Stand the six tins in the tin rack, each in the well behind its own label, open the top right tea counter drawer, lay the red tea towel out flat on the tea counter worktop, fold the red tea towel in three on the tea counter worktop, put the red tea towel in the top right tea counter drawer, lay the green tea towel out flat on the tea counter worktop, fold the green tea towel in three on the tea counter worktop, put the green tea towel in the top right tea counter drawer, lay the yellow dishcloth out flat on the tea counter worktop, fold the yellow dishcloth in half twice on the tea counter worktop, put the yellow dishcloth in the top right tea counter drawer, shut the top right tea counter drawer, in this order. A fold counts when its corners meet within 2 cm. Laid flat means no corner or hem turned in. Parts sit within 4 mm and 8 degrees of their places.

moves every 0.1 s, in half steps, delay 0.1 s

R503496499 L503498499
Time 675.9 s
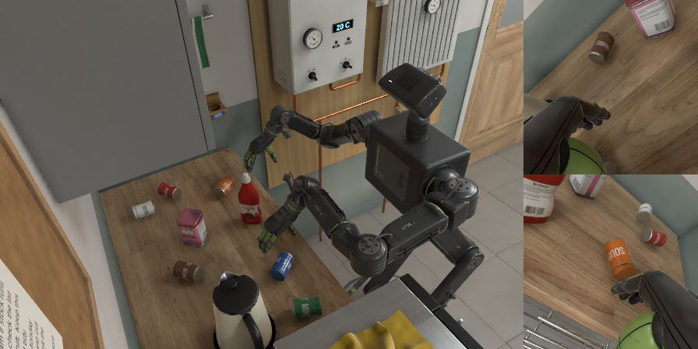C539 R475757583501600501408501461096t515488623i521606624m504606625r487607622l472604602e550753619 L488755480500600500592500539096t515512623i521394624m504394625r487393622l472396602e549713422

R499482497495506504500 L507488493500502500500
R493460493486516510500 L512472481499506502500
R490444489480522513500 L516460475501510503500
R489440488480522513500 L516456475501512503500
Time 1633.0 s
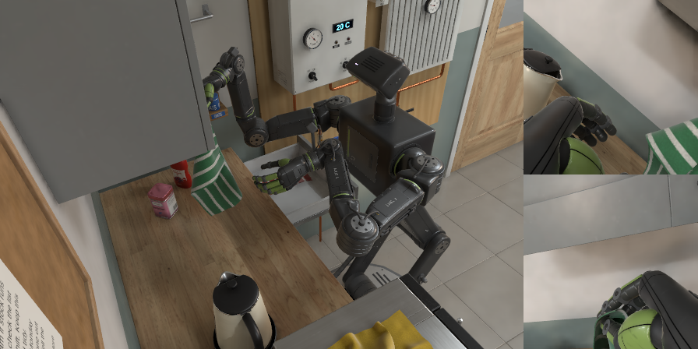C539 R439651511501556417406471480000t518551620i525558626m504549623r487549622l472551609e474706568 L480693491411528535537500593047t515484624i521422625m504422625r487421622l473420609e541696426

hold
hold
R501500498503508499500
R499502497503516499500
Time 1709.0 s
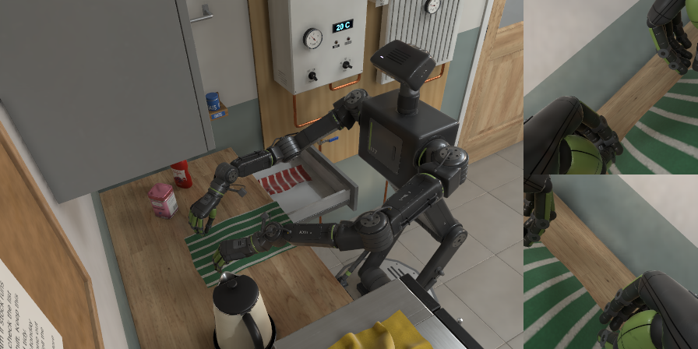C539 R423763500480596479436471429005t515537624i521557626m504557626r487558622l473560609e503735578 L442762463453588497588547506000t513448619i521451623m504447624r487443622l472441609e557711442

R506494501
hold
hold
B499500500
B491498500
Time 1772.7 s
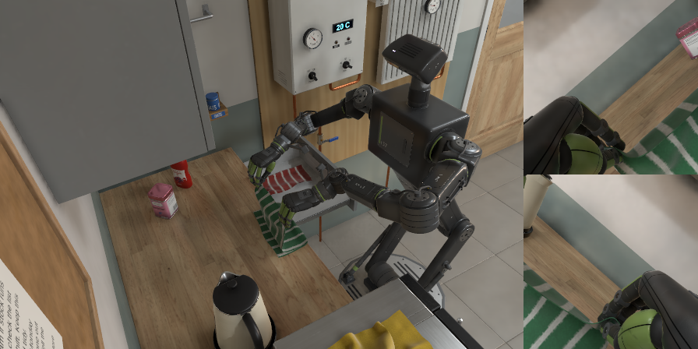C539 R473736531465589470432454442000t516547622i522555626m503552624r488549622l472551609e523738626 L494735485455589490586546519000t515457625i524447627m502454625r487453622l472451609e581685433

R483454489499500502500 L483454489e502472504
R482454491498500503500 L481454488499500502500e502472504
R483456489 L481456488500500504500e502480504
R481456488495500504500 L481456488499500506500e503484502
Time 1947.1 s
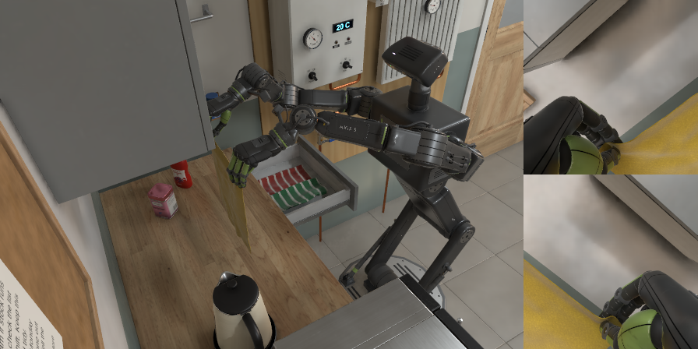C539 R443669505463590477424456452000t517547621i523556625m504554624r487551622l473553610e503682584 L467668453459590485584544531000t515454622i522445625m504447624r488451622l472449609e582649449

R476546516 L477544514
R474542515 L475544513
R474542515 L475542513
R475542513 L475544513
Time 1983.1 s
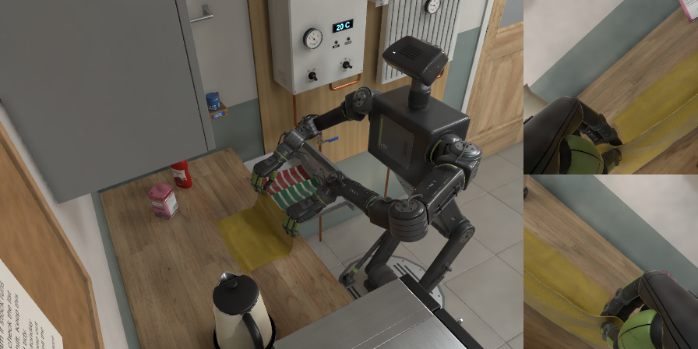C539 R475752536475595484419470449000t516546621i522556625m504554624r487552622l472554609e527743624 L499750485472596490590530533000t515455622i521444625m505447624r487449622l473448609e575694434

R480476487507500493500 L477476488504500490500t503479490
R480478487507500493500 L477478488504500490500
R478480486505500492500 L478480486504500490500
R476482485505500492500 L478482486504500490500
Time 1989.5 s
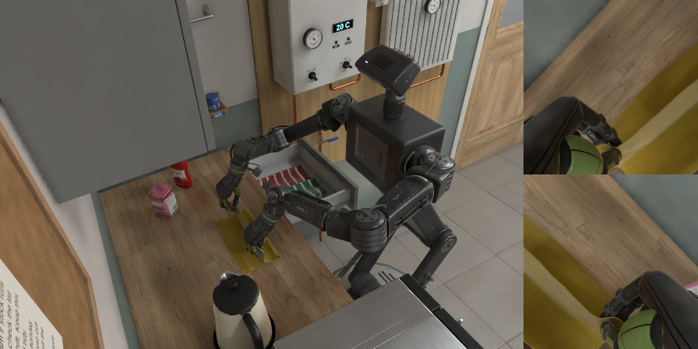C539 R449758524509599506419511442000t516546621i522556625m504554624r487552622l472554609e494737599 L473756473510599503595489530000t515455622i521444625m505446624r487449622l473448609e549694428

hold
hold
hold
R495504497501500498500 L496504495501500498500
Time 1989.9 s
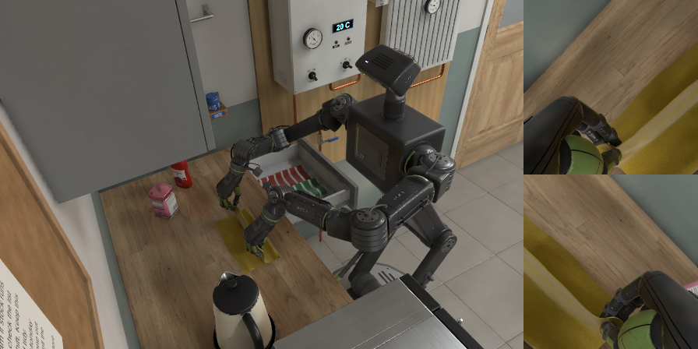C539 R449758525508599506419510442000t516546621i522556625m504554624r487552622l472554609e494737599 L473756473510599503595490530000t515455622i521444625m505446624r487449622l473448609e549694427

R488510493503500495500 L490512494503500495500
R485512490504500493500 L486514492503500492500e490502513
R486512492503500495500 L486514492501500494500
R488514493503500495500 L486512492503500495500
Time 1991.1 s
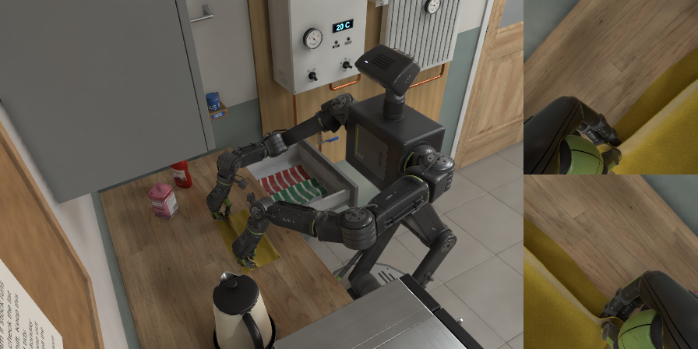C539 R441766521518597513421522443000t516546621i522556625m504554624r487552622l472554609e491736589 L465765470522597507593477529000t515455622i521444625m505446624r487449622l473448609e544699434

hold
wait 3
R500496500
hold
hold
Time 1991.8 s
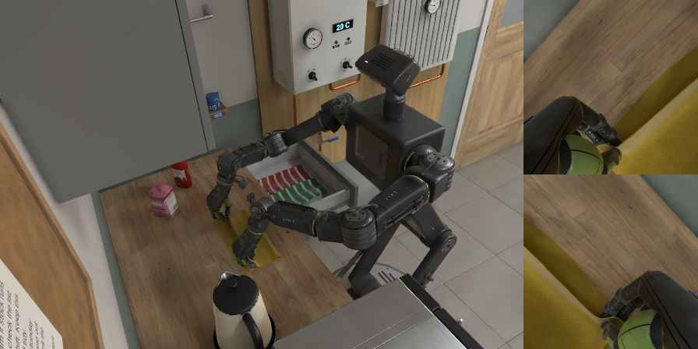C539 R441766521518598512421522443000t516546621i522556625m504554624r487552622l472554609e491736589 L465765470521597507593477529000t515455622i521444625m505446624r487449622l473448609e544699434

hold
R499496497t502515493i498488495m500496498 L499498497t503482491i499513495m500505498l500499500
R496496495t500503498i498496498m500501500r500505500l500505500 L495498497t501494497i499506498m500500499r500495500l499495500
R494496494t499489502i499505500m500507501r500509500l500510500 L493498496t500510501i499496500m500492500r500492500l499487500
R495498492t499485504i500507501m500508502r500509500l500508500 L493498496t500513502i499495500r500491500l500491500
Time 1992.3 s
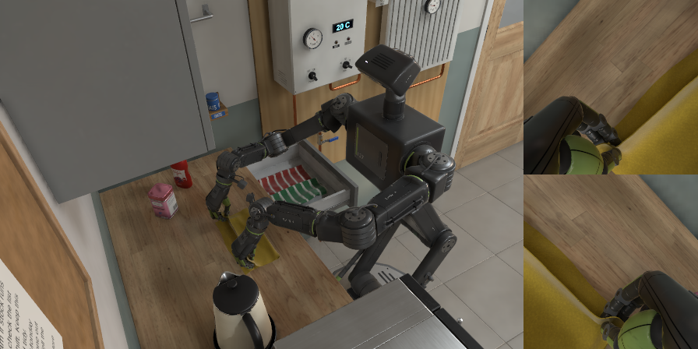C539 R440766520518598512420522444000t515546621i521557625m504555624r487555622l472556609e490735588 L464765469522597507593477529000t515455622i521444625m504445624r487447622l472445609e543699435

R495498492t500477503i500513500m500513501r500512500l500510500 L492496497t500522502i500486500m500486501r500489500l501491500
R495496492t500489502i500507501m500506501r500507500 L492496497t500511502i500493501m500494501l500495500
R494496494t500489500i500510500m500510500r500511500l500511500 L492496497t500512500i500489500m500490500r500487500l500488500
R494496494t500496500i500504500m500504500r500506500l500507500 L493498496t500504500i500496500m500496500r500493500l500492500
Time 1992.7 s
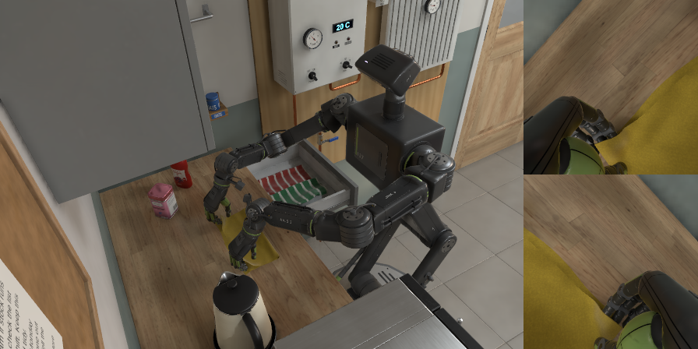C539 R438766519518598512421522443027t515526625i521568626m504567625r487567622l472568609e490735586 L462764468522597507593477529026t515474625i521433626m504433625r487434622l472433610e542700436

R494496494t500491500i500509500m500510500r500510500l500510500 L493496496t500510500i500490500m500490500r500489500l500488500
R494496491t500496500i500503500m500504500r500504500l500504500 L493496496t500504500i500496500m500496500r500496500l500496500
R495498492t500490500i500510500m500510500r500510500l501508500 L492496497t500510500i500490500m500490500r500490500l500490499
R495496492 L495498497
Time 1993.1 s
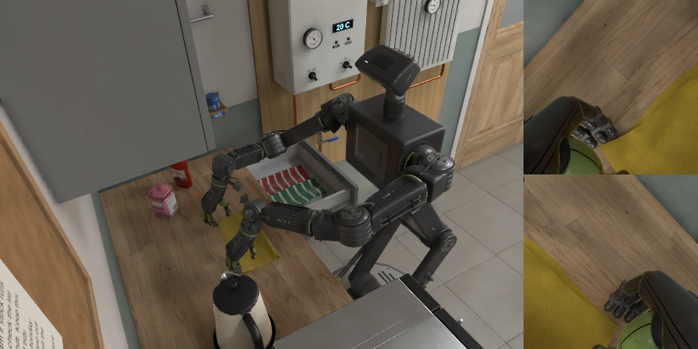C539 R436766517518598513421522444043t515518624i521576626m504576625r487577622l473578609e489734584 L459764468522597507593477529043t515482624i521424625m504424625r487424622l472421610e541700438

R498496496l500505500 L498498499
Rl499503500 L501496498l500499500
R503490499 L503490499
R503482499 L503482499
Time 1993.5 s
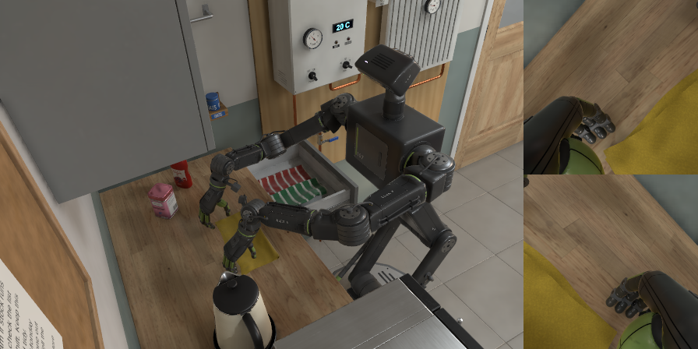C539 R435766517518598513421522444057t515511624i521583625m504583625r487584622l473585609e489733583 L458764467522597507593477529057t515489624i521417625m504417625r487417622l472414609e541700438

R503472499 L503472499
R504464500 L504464498
R504454500 L504456498
R503452499e494488491 L503452499e499474502
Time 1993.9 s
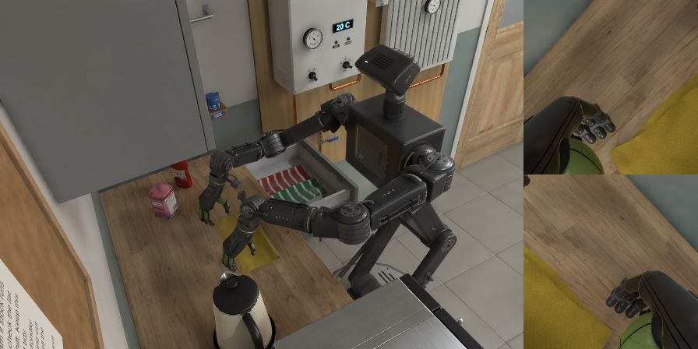C539 R435760517518598512420522443057t515511624i521583625m504583625r487584622l472586609e487731583 L458758467521597507593477529057t515489624i521417625m504417625r487417622l472415609e541697438

R503468499e491482492 L502466501
hold
R502496501
hold
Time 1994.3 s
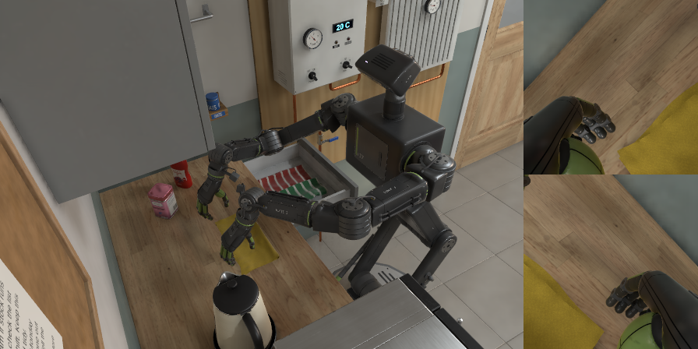C539 R435754517518598513420522444057t515511624i521583625m504583625r487584622l472586609e487729582 L458753467521597507593477529057t515489624i521417625m504417625r487417622l472415609e541694438

hold
L506498499
hold
hold
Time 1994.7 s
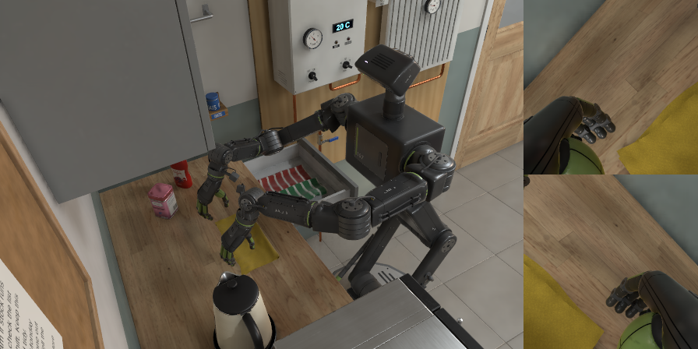C539 R435755517518598512420522444057t515511624i521583625m504583625r487584622l472586609e487729582 L458753467522597507593477529057t515489624i521417625m504417625r487417622l472415609e541694438

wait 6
R509496508500488500500i500499500 L511498502496494507500t500499500r500501500l500501500
R515496514497476501500t500501500m500499500r500499500l500499500 L517498503491490511500t500493500i500503500m500502500r500503500l500503500
R517498518497470501500 L520496506489488514500t500497500m500503500
R516500519497468501500l500499500 L518496504490486515500t500492500i500505500r500503500l500503500
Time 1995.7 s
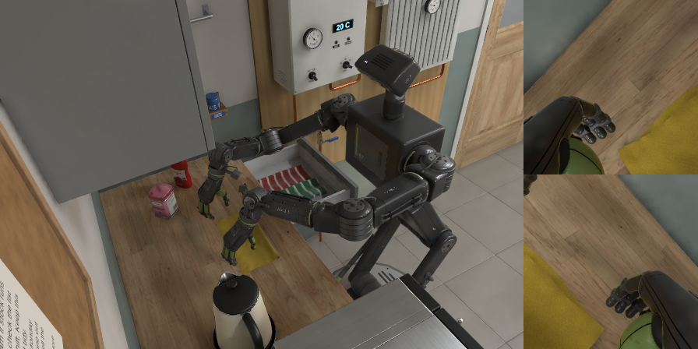C539 R437754519517598513427521435056t515511624i521582625m504582625r487583622l472585609e487729586 L460753468516599504592484535052t515486624i521419625m504418625r487419622l472417609e543692435

R515498517497470501500 L518498504492486514500t500499500i500502500m500503500
R514500516497470501500t500501500i500499500r500499500 L517500503490486513500t500493499i500504500r500503500l500502500
R513500513497470501500m500499500 L517502503490486513500t500501500i500501500m500503500
R513500513496470502500r500499500l500499500 L517502503490488513500t500494500i500504500r500503500l500503500
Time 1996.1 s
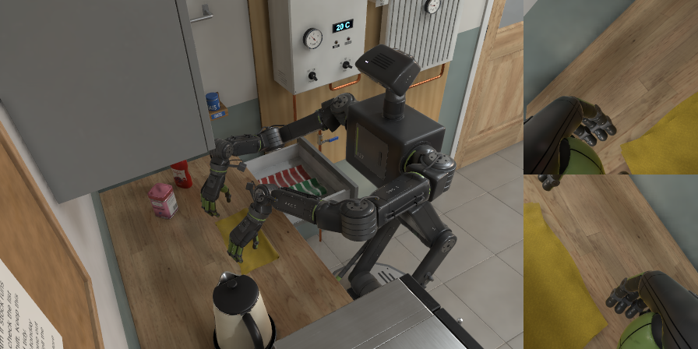C539 R439755522513598515444520419055t515512624i521582625m504582626r487582622l472584609e488730591 L463753469505600498589496545043t515480624i521423625m504422625r487422622l472420609e544691434

R513500513496470502500i500499500 L515502502490488513500t500502500i500501500m500502500
R513502513497470501500t500501500r500499500 L515502502489486514500t500494499i500504499r500503500l500503500
R511502512497470501500m500499500 L514502504490486515500t500501500i500501500m500503500
R513502510497470501500r500499500l500499500 L513504506492488514500t500495500i500503500m500501500r500503500l500503500
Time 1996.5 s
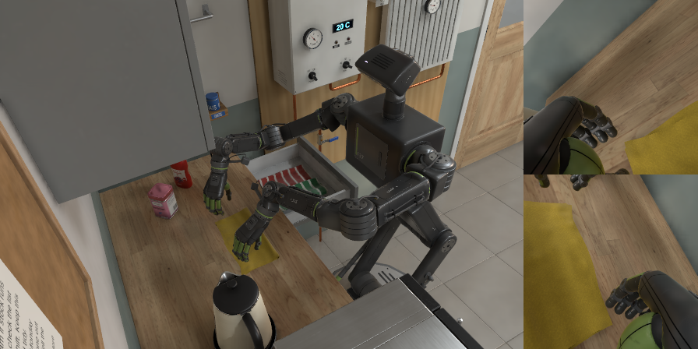C539 R441756525509599515464517408054t515513624i521581625m504581626r487581622l473583609e489731594 L465754469496599490584509554038t515478624i521426625m504424625r487425622l472423609e543691435

R513504510497470501500t500505500i500497500m500498500 L514506504490488513500t500501500i500501500m500503500
R511504509497470501500t500501500i500499500m500499500r500499500 L512506503490486513500t500493499i500504500r500503500l500503500
R509506508497470501500 L512506503490486513500t500501500i500501500m500503500e488502519
R509506508497470501500t500499500r500499500e498500499 L511506505490486513500t500495500i500503500m500501500r500503500l500502500
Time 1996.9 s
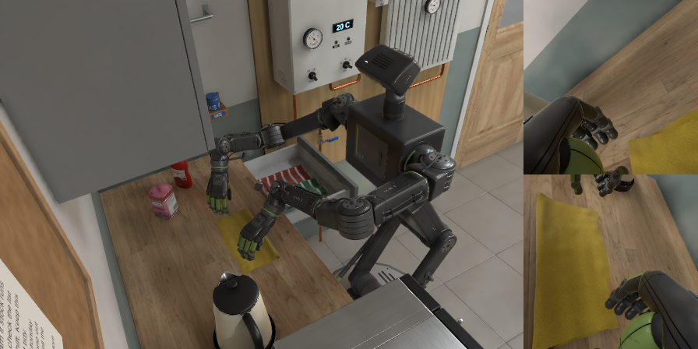C539 R443757527505599514486514402050t515515624i521579625m504580626r487581622l473582609e489731595 L467756470487598482577521561031t515474624i521429625m504427625r487428622l472426609e541692437

R509506508497470501500 L510506504490486513500t500502501i500501500m500503500
R507504507496470502500t500501500i500499500m500499500r500499500l500499500 L508506503489488514500t500494499i500504499r500502500l500503500
R510512504499470502500 L509514501490488513500t500501500i500502500m500503500
R508510503499470502500l500499500 L508510503492486514500t500494499i500503500m500501500r500503500l500503500
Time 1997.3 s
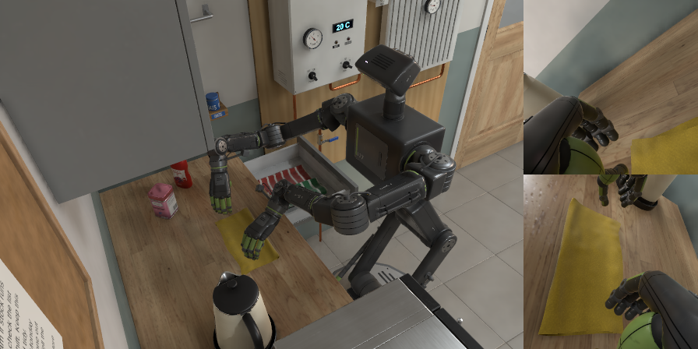C539 R444759529501599512508512401050t515515624i521579625m504579626r487580622l473582609e489731595 L468758470480594473568533565026t515472624i521432625m504430625r488431622l472429609e538694442

R507510504497470501500 L509510501490486515500t500501501i500501501m500503500r500502500
R505510503497470501500t500501500i500499500m500499500r500499500l500499500 L508512503489486514500t500494499i500502500r500503500l501503500
R505512503497470501500 L506512501490486513500t500501501m500503500
R504516500497470501500 L503516502490488513500t500493499i500505499l500501500
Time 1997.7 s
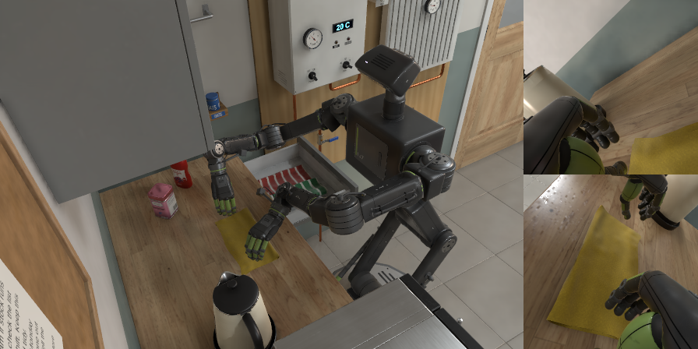C539 R445762530498599510530510405048t515516624i521578626m504578626r487579622l473581609e489731593 L469760470474590464557545569020t515469624i521434625m504433625r488434622l472432609e536699447

R504530500497478501500 L504528500492492509500t500502500i501500500m499500500
R504542498499486502500 L504538500t500503500i500499500m500501500
R503532499 L503526499m500501500
L503508499
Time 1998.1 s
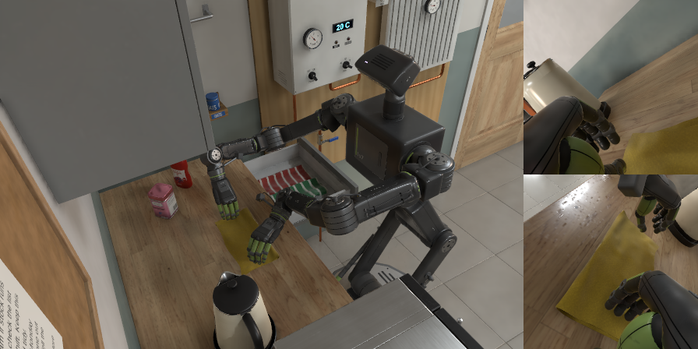C539 R445769530496600508544509411047t515516624i521578626m504578626r487579622l473581609e489733591 L469767470471587459551550570021t515470624i521435625m504435625r488435622l472432609e535705451

hold
hold
hold
hold
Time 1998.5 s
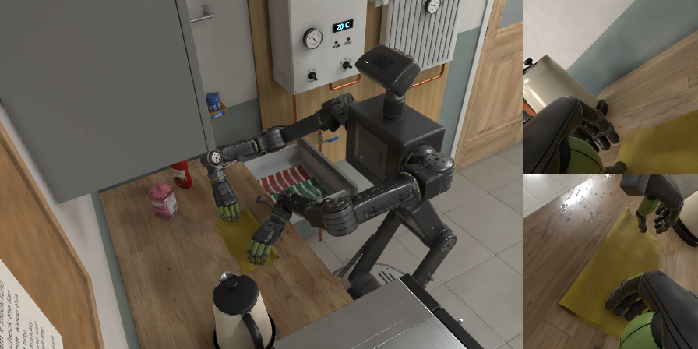C539 R445770530496600508544509411047t515516624i521578626m504578626r487579622l473581609e489733592 L469767470471587459551550570022t515472624i521435625m504435625r488435622l472432609e535705451

R504498498 L501500498
R504500498 L502500497502498501500
L504502498
R504500500498500499500
R504500500 L503500499
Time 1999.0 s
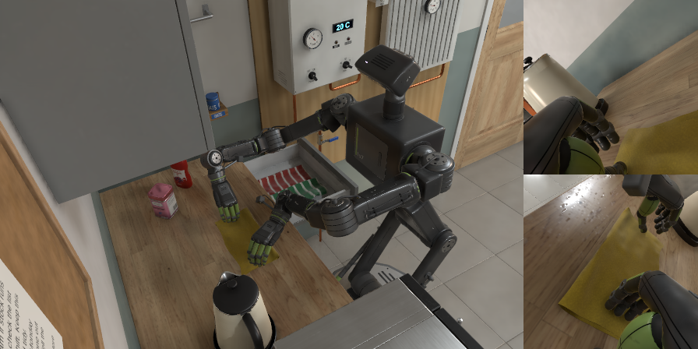C539 R445770530496600508544509411047t515516624i521578626m504578626r487579622l473581609e489733592 L469768470471587459550550571021t515471624i521435625m504435625r488435622l472432609e535705450

R503500499 L503502499
R503500499
Lt500501501
hold
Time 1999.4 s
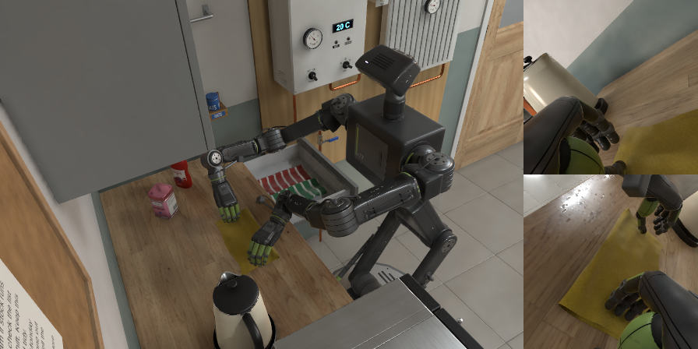C539 R445771530496600507544508410047t515516624i521578625m504578625r487579622l473581609e490733592 L469768470471587459550550571020t515470624i521435625m504435625r488435622l472432609e535706451

hold
Lt499502501
Lt499503501
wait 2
R510500504500506500500 L496500495499506502500t499504500
R519500507500514500500 L490500494499514502500
R524500510502516501500m500501500 L489500495500518500500
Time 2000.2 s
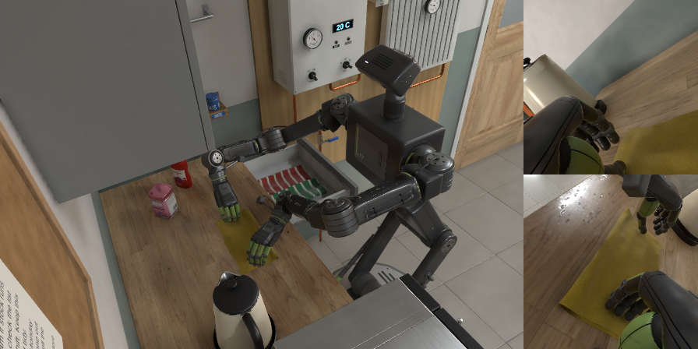C539 R447771531497600507539508408047t515516624i521578625m504578625r487579622l473581609e491734594 L468768470469586460553550568020t514470624i521435625m504435625r488435622l472432609e535705449

R524500510502518501500 L489500495500518500500t500504501
R525500509500518500500 L487500494500518500500t501504501
R525500509501518498500 L486502496500518500500
R524500508501518498500 L485502498500518500500e512506481
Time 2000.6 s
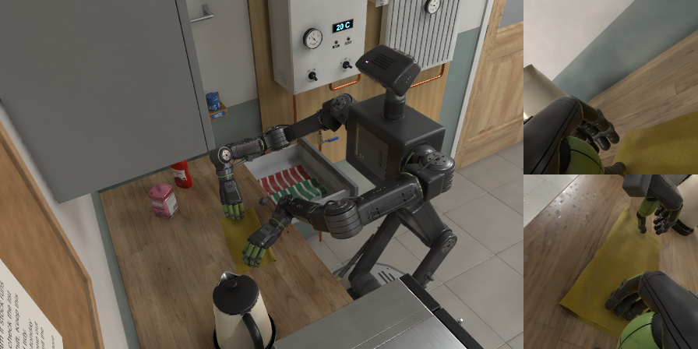C539 R451771533498600508527508404047t515516624i521578625m504578625r487579622l473581609e494737601 L464768469464586465562550561021t514471624i521435625m504435625r488435622l472432609e537703446

R524500508500518500500i501500500 L488502497500518500500e514512478
R525500506502516501500 L488502497502518501500t502503501e514510478
R527500505502516501500 L487502499502518501500e513510480
R526500504500518500500 L487502499500518500500e512508481
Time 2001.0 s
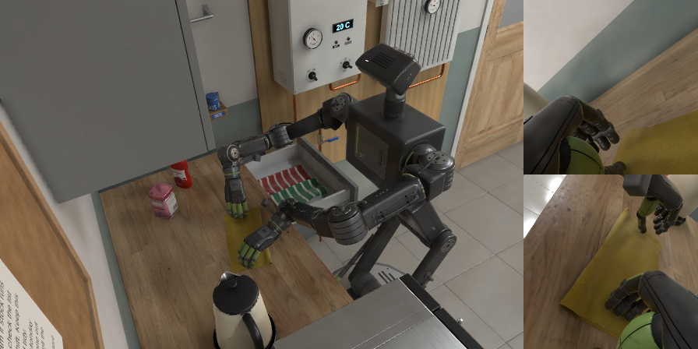C539 R456771534498600508515508401047t515516624i521578625m504578625r487579622l473581609e498738607 L461768469460587470569550552021t515471624i521435625m504435625r488435622l472432609e539705441

R526500504501518498500 L487504499500518500500e510508485
R526500504501518498500 L486502500500518500500
R524500503500518500500m499500500 L486502500500518500500
R523500500500516500500 L485502502500518500500t501504501
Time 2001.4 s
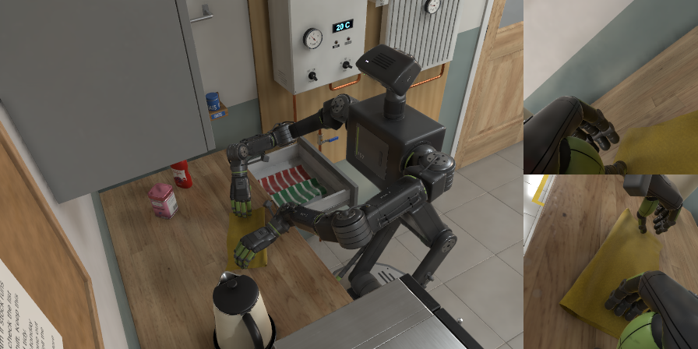C539 R461771535500600508501508400047t515516624i521578625m504578625r487579622l473581609e501740612 L457768470456587476575550543021t515471624i521435625m504435625r488435622l472432609e541705438

R526500500503516499500 L485502502500520500500
R526500500503518499500 L486502500500520500500t500505501
R526500500500518500500 L487502501500518500500e511510486
R524500499500518500500i499500500 L488504504500518500500e509514489
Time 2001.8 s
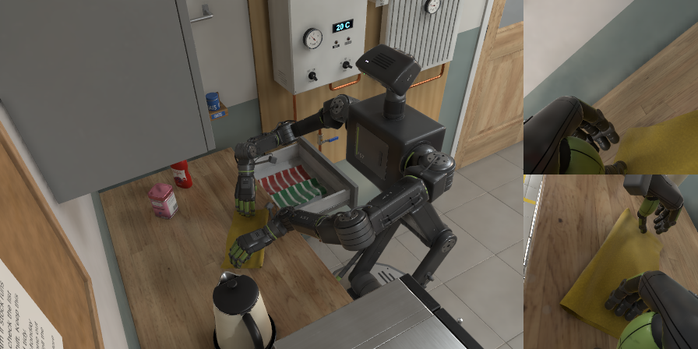C539 R466771535501600508488508401047t515516624i521578625m503578625r487579622l473581609e504741615 L454767471454587481581550532021t515471625i521435625m504435625r488435622l472432609e543705436

R525500497500516500500m501500500 L488504504502518501500e508516491
R525500497500516500500 L486504503502518501500
R524500496501518498500 L485504505500518500500
R524500496501518498500i501500500 L487504506500518500500
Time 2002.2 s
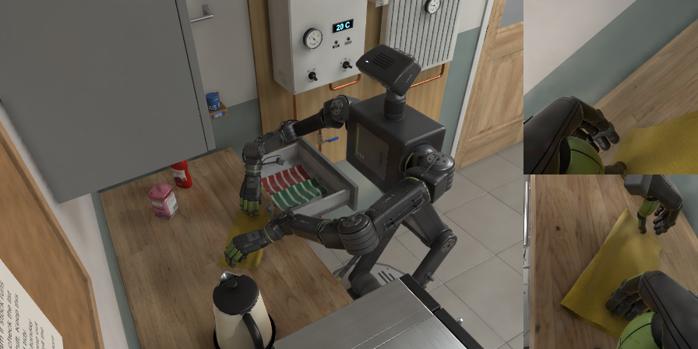C539 R471771534502600508475508403047t515516624i520578625m504578625r487579622l473581609e507742617 L450767473452587488584550521021t515471625i521435625m504435625r488435622l472432609e544706434

R522500495503516499500 L490504505500516500500
R515500498502510501500 L493504503500510500500
Rm500500501
hold
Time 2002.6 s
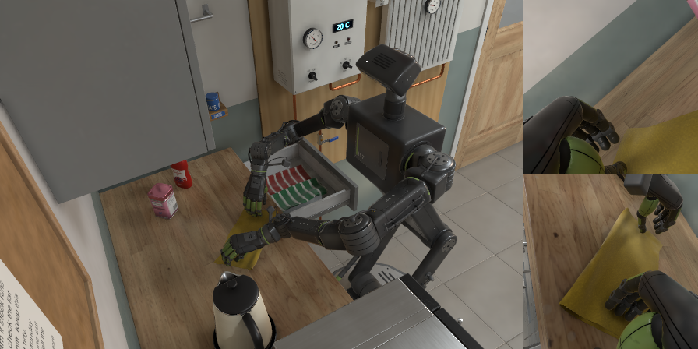C539 R474771534502600508468508406048t515516624i521578625m504578625r487579622l473581609e508743618 L448767474451587492586550515021t515471625i521435625m504435625r488435622l472432609e544705434

Ri500499500
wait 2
R511500497501506498500 L496504502502508501500t501505500
R519500496501514498500 L490502505502516501500
R523502493501518498500 L489502507500518500500
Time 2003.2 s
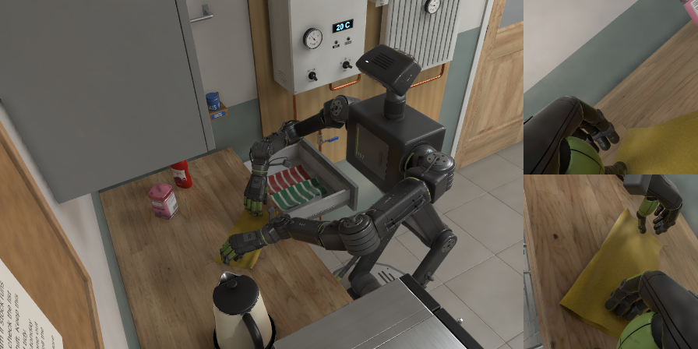C539 R475770533503600507463508407047t515516624i521578625m504578626r487579622l473581609e508744618 L447767475451587495586550510022t515472624i521435625m504435625r488435622l472432609e545706433

R524502492500518500500 L489500510499518502500
R524500492502516501500e502506497 L489500510499518502500
R524500492503516499500 L489502510500518500500t500503501
R522500490501518498500 L488502511500518500500t500502501
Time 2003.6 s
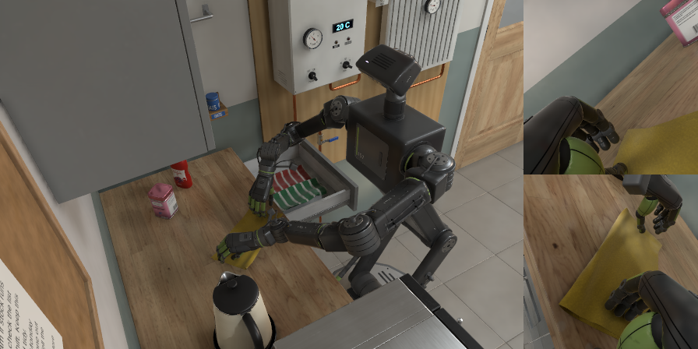C539 R480770532504600507451508413047t515516624i521577625m504578626r487579622l473581609e509745617 L444767477450587501587550499023t515473624i521435625m504435625r488435622l472432609e545706433

R524502489501518498500 L488502511500518500500e496500507
R522502488501516498500m500500499 L488502511502518501500t500502501e496504507
R521502489501516498500 L490502513502518501500
R522500488501518498500 L492502514500518500500
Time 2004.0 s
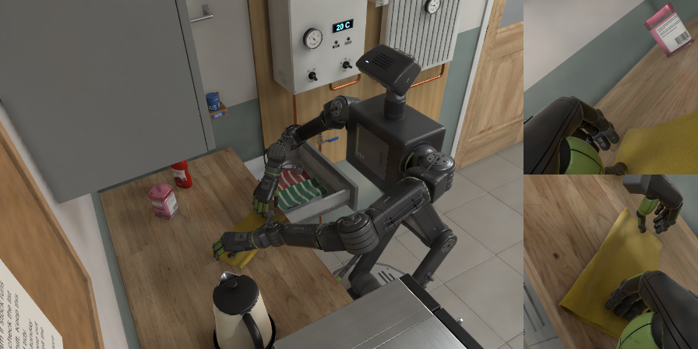C539 R484771529505600506440508420047t515516624i521577625m504578625r487579622l473581609e510748614 L441767480451587508586550488022t515472624i521435625m504435625r488435622l472432609e544706435

R522500488500518500500 L492502514500518500500
R520500487500516500500m500500501 L492502514500518500500
R520500487501516498500i501500501 L492502514500518500500
R518500486503516499500 L490502515500518500500
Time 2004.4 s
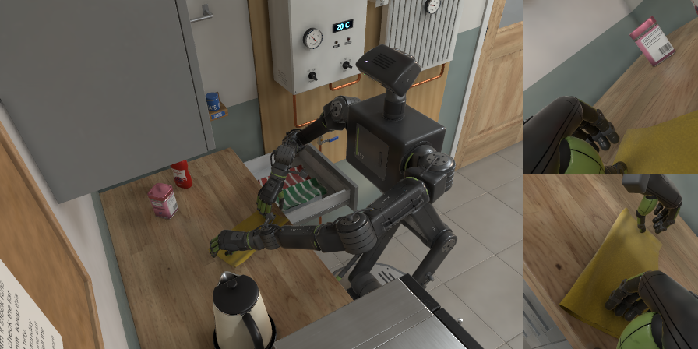C539 R488770527506600505431508429047t515516624i521578625m504578625r487579622l473581609e511752610 L439767483452587514584550477022t515472625i521435625m504435625r488435622l472432609e543707436

R518502486503518499500 L492502516502518501500t499502500
R519502484501518498500 L492502516502518501500
R519502484501516498500 L492502516500518500500
R517502485501516498500 L494500517499518502500t500503501
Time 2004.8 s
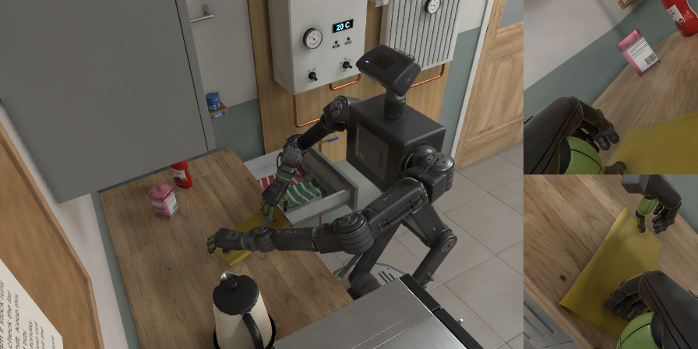C539 R491770523507600505422508438047t515516624i521578626m504578625r487579622l473581609e511755604 L437767486455587520580550466021t515471624i521435625m504435625r488435622l472432609e541709439

R517502485501516498500 L494500517499518502500
R518502483501516498500i500500499 L494502517500518500500
R516502482503518499500 L496502518502518501500
R515502483503518499500 L496502518500518500500
